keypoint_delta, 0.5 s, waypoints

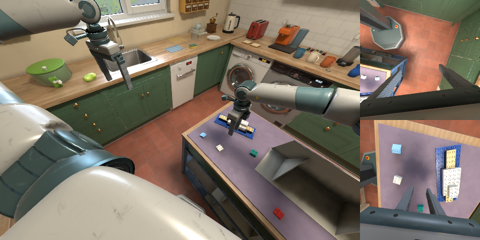R 303 567 383, 11 99 -10, 76 -2 65, 43. L -288 327 496, 0 100 0, -86 0 51, 128. Base. Camera 1531, 0 78 63, 100 0 0

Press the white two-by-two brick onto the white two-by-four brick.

R441532422466501535481504513 L500500500500500500500500500 B500500500
